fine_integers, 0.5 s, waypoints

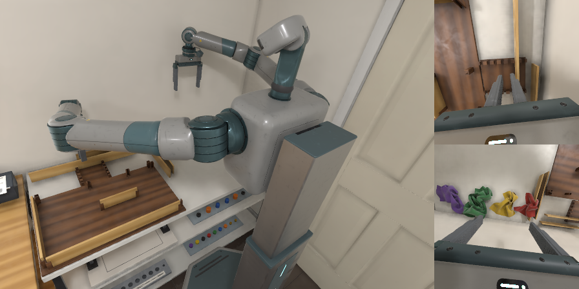R 718 -80 371, 0 0 -100, 0 100 0, 128. L 712 484 89, -1 0 -100, 100 9 -1, 21. Base. Camera -352 576 855, 63 -55 -56, -59 -80 12
71839,-8044,37127,-6,-31398,40,12800,71154,48417,8880,-21219,-23110,86,2072,0,0,0

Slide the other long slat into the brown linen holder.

71796,-8019,37135,-14,-31408,29,12800,74582,45774,7246,-22223,-22258,-10,2072,-28,4,4
